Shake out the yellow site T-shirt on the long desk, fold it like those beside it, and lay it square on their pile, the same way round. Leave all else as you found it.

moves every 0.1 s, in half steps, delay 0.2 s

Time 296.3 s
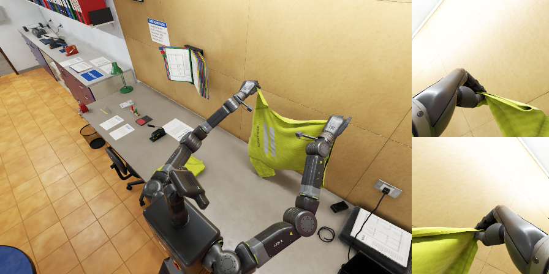C543 R645666449565543563530410530000t516539625i521551626m505547626r488546622l472588610e579706347 L568663529566542563470591471000t512457624i522450625m503449626r488453622l473451609e467702461

hold
hold
hold
hold
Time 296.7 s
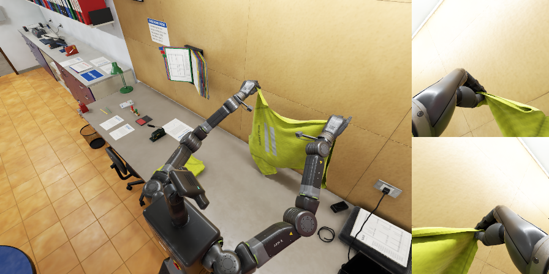C543 R645666449565543563530410530000t516539625i521551626m505547626r488546622l472588610e579706347 L568663529566542563470591471000t512457624i522450625m503449626r488453622l473451609e467702461

hold
hold
hold
hold
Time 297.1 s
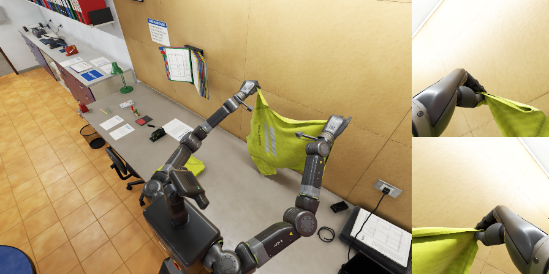C543 R645666449565543563530410530000t516539625i521551626m505547626r488546622l472588610e579706347 L568663529566542563470591471000t512457624i522450625m503449626r488453622l473451609e467702461

hold
hold
hold
hold
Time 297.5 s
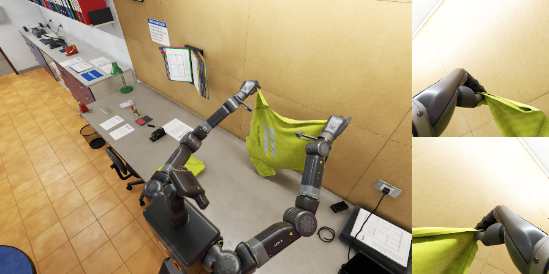C543 R645666449565543563530410530000t516539625i521551626m505547626r488546622l472588610e579706347 L568663529566542563470591471000t512457624i522450625m503449626r488453622l473451609e467702461

hold
hold
hold
hold
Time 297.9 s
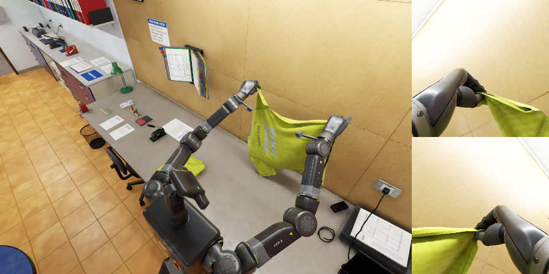C543 R645666449565543563530410530000t516539625i521551626m505547626r488546622l472588610e579706347 L568663529566542563470591471000t512457624i522450625m503449626r488453622l473451609e467702461

hold
hold
hold
hold
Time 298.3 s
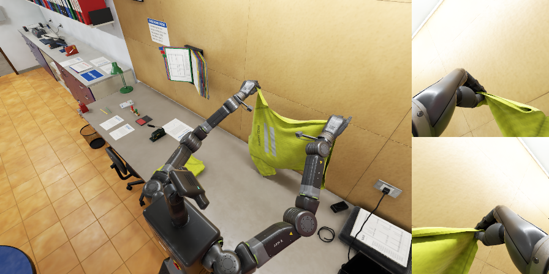C543 R645666449565543563530410530000t516539625i521551626m505547626r488546622l472588610e579706347 L568663529566542563470591471000t512457624i522450625m503449626r488453622l473451609e467702461

hold
hold
hold
hold
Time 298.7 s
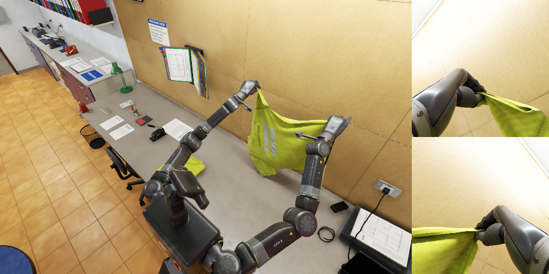C543 R645666449565543563530410530000t516539625i521551626m505547626r488546622l472588610e579706347 L568663529566542563470591471000t512457624i522450625m503449626r488453622l473451609e467702461

hold
hold
hold
hold
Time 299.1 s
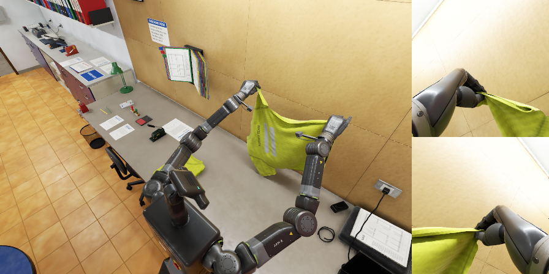C543 R645666449565543563530410530000t516539625i521551626m505547626r488546622l472588610e579706347 L568663529566542563470591471000t512457624i522450625m503449626r488453622l473451609e467702461

hold
hold
hold
hold
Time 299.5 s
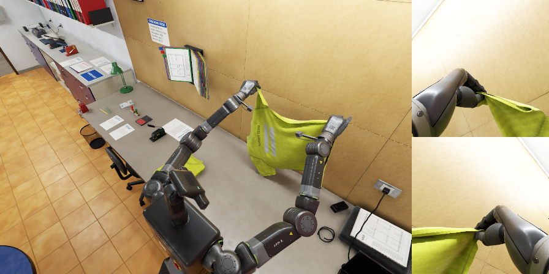C543 R645666449565543563530410530000t516539625i521551626m505547626r488546622l472588610e579706347 L568663529566542563470591471000t512457624i522450625m503449626r488453622l473451609e467702461

hold
hold
hold
hold
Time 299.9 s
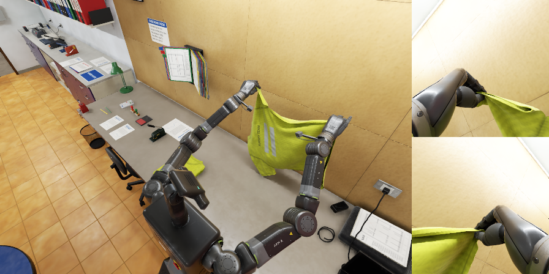C543 R645666449565543563530410530000t516539625i521551626m505547626r488546622l472588610e579706347 L568663529566542563470591471000t512457624i522450625m503449626r488453622l473451609e467702461

R489512486498500502500 L489504486
R478528474 L479512472498500500500
R465546463497500505500 L464524459497500503500
R458554458495500505500 L456528450497500503500
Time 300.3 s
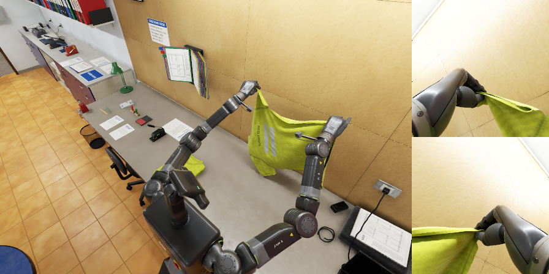C543 R644668447565544562531410531000t516539625i521551626m505547626r488546622l472588610e580707347 L567663528566542563470591471000t512457624i522450625m503449626r488453622l473451609e467703461

R456558457493500506500 L452536451497500505500
R458562456493500506500 L455540453497500505500
R459564456493500508500e513542446 L458542458495500505500e452534513
R460568458493500508500 L462544457495500505500
